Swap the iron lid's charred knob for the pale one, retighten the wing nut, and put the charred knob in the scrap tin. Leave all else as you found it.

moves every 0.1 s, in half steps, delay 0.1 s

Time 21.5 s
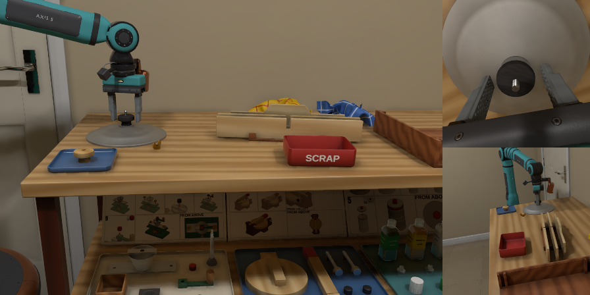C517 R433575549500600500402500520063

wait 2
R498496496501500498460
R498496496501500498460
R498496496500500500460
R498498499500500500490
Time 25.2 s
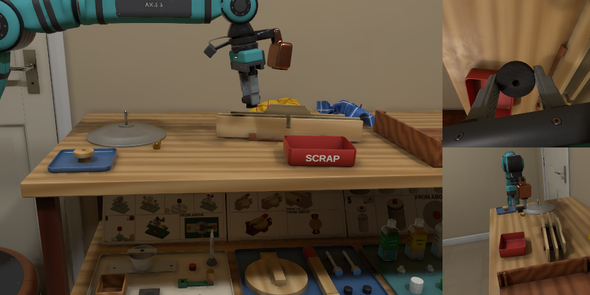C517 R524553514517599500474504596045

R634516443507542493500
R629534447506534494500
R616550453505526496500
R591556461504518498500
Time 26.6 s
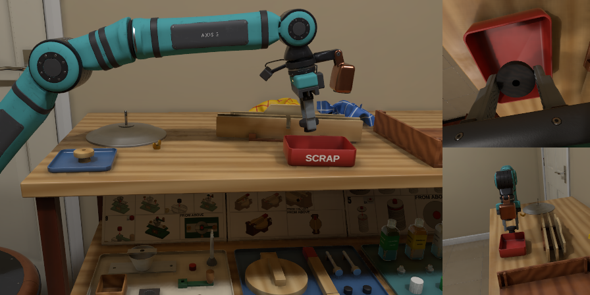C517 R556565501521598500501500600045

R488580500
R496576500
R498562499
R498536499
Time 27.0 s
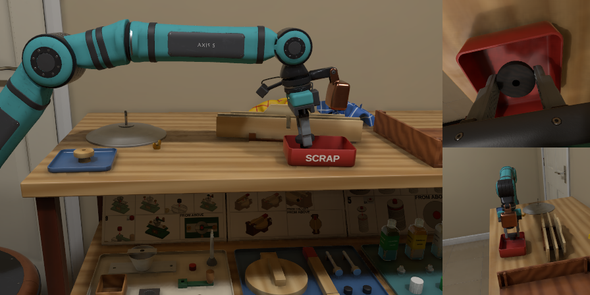C517 R554577501521598500501500600045

hold
R497504501
hold
hold
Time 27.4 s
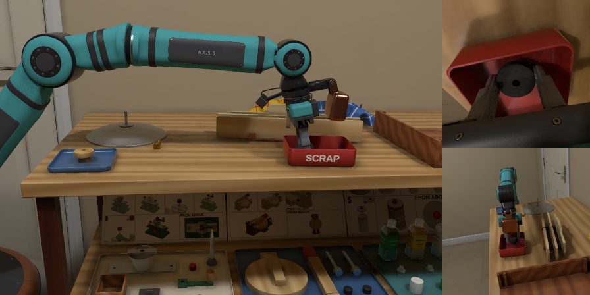C517 R554582501521598500501500600045

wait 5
R499498502500500500514
R499498502500500500512
hold
hold
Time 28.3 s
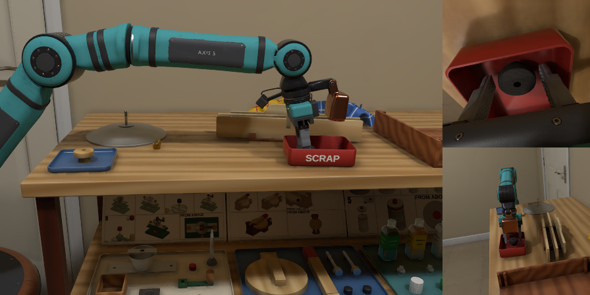C517 R554582501521598500501500600057

R498486499
R498466499
R496434500
R493402500
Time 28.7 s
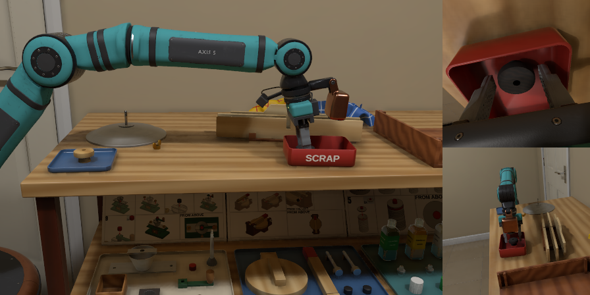C517 R554580501521598500501500600057

R479380499500496500500
R457374496499492502500
R426388493498488503500
R394414492497484505500
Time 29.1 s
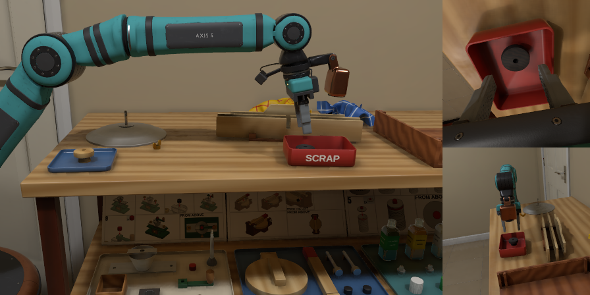C517 R552565501521598500500500600057

R371444491496480507506
R357470489496476507500
R352486491495474508500
R350494490496474510500
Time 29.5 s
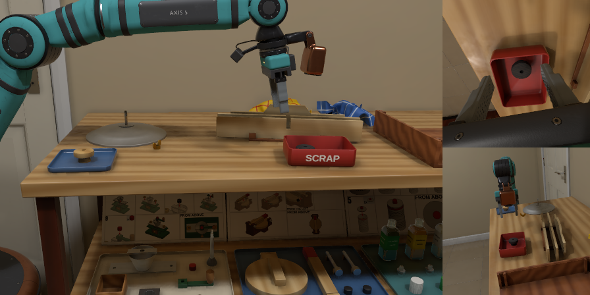C517 R535554500518598500490502599063

R350498490496474510500
R348498488496474510500
R347498490496474510500
R347498490496474510500
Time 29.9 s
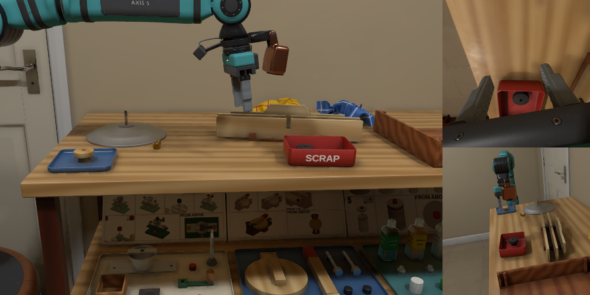C517 R512554498514599500476503597063

R347498490499474509500
R349498491499476509500
R349496491499476509500
R349496491498474511500
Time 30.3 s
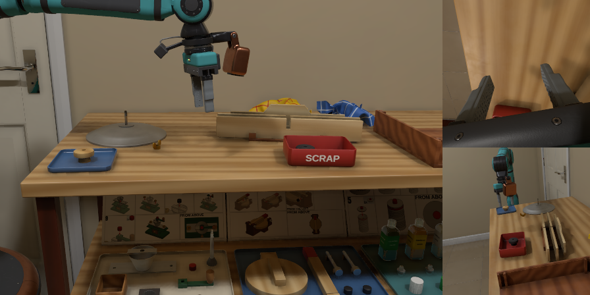C517 R489554496509600500462503593063

R348498488498474511500
R348498488499474509500
R348498488499474509500
R349498491499474509500
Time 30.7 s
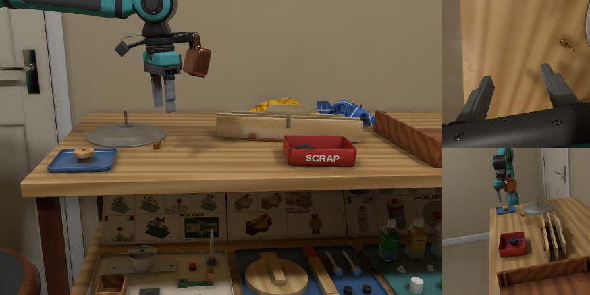C517 R466554494505600500450502586063

R352508491499476509500
R356524491500478507500
R366546490500482504500
R379568492
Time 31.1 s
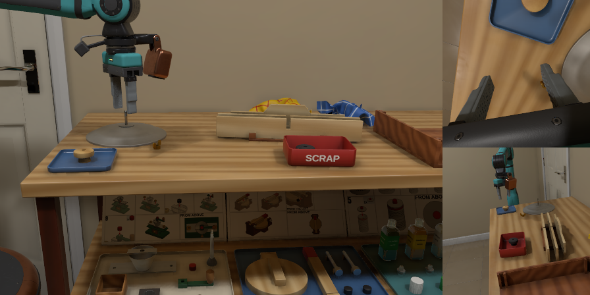C517 R443555493501600500439500579063

R402576494500492500500
R427572496
R453554499
R474532500
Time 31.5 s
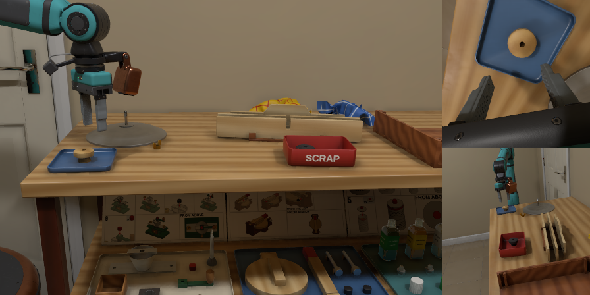C517 R426566491500600500434500575063

hold
hold
hold
hold
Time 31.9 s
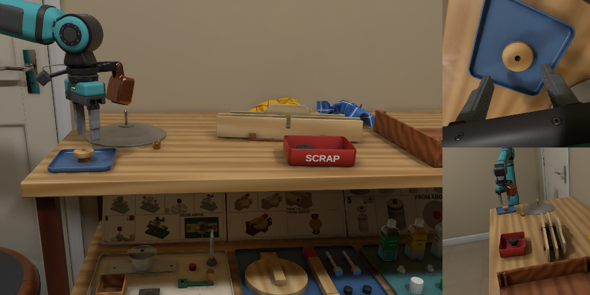C517 R423570491500600500434500575063

R488510497
R478522493
R477542492
R482556495
R490558496
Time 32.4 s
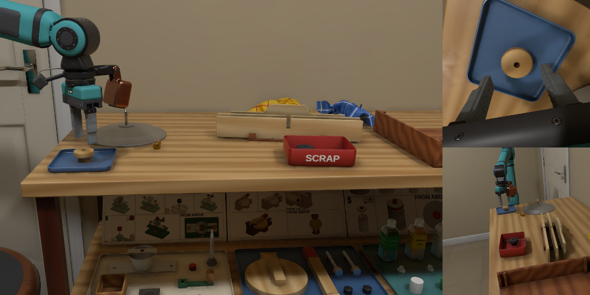C517 R421573490500600500434500575063

R496550500
R497530501
R497516501
hold
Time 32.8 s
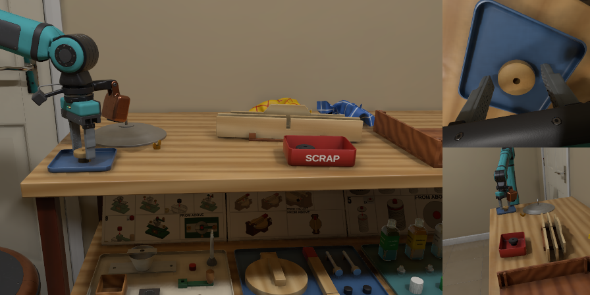C517 R420581490500600500434500575063

hold
hold
hold
R497498501500500500460
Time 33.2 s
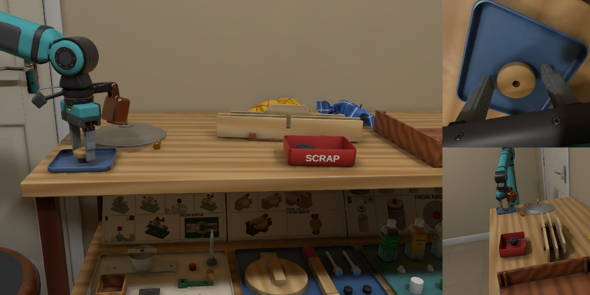C517 R420582490500600500434500575063

R497498501500500500460
R497498501500500500460
R500498500500500500490
R500496500500500500490
R500496500500500500490
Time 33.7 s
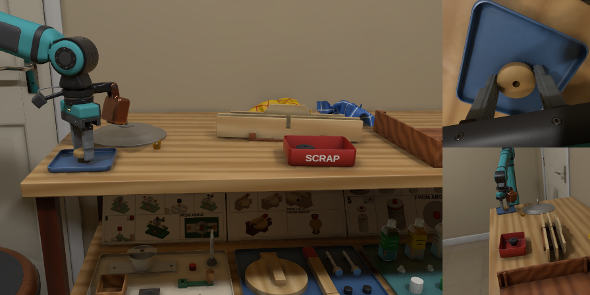C517 R420582490500600500434500575046

hold
R497498501
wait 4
R498474499
R499448502
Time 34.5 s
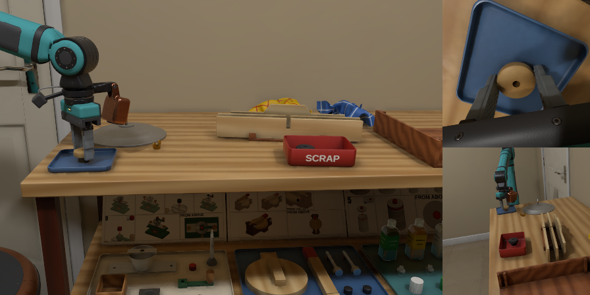C517 R420582490500600500434500575046

R500410507500498500500
R501384517500496500500
R507370538500490500500
R513372561500486500500
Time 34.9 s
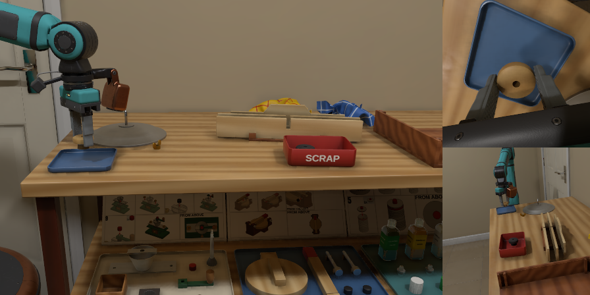C517 R421572491500600500433500575046

R520392591500478500500
R524416615500474500500
R529444633502468501500
R532466644502466501500
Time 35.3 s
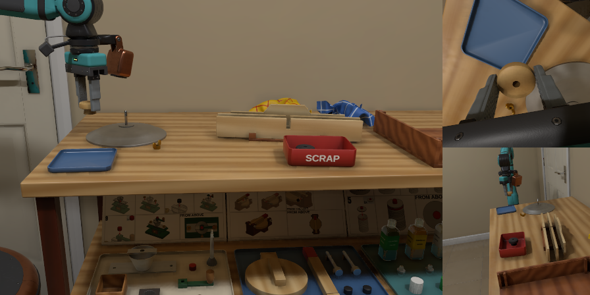C517 R423554503500600500426501568046

R533484649502464501500
R532492651502464501500
R532498651503464499500
R531500645503466499500
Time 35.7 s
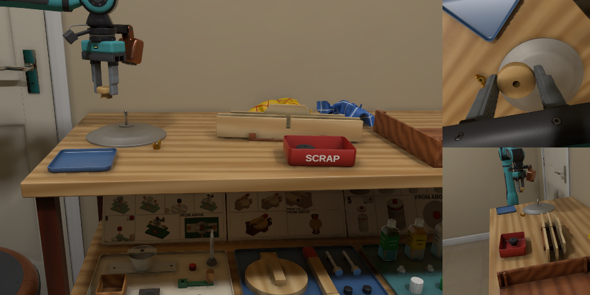C517 R428550525500600499415500553046

R526500626503472499500
R519500600502478501500
R512500562502486501500
hold
